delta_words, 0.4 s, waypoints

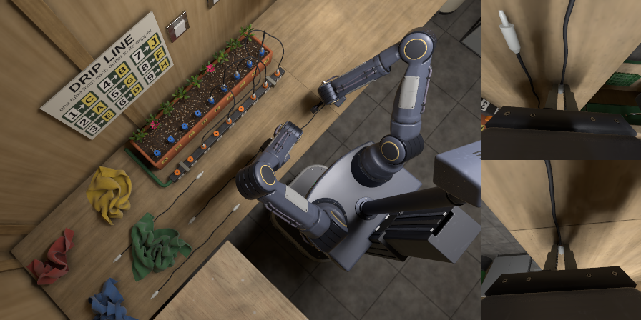R 404 1291 562, 35 87 36, -72 0 69, 11. L 103 1292 250, -34 86 -37, 73 0 -68, 11. Base. Camera 1307, 0 98 21, 100 0 0

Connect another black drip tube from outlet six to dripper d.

R left 4 up 12 near 2 ccw 1 close 11 L up 11 away 3 cw 1 close 11 B500500500
